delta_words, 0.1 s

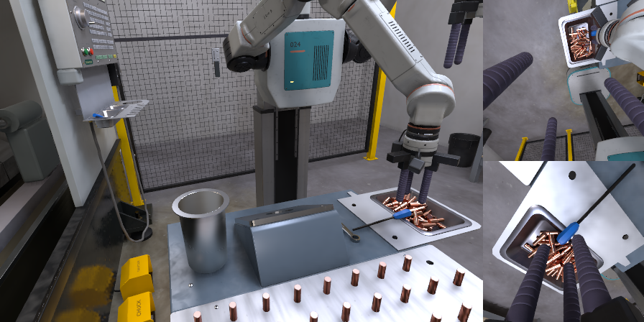R 405 368 618, 0 100 0, -97 0 -26, 40. L 537 58 696, 0 100 0, -96 0 -26, 116. Camera 1137, -2 38 93, 100 5 0

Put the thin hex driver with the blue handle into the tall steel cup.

R down 4 L right 0 tipaway 0
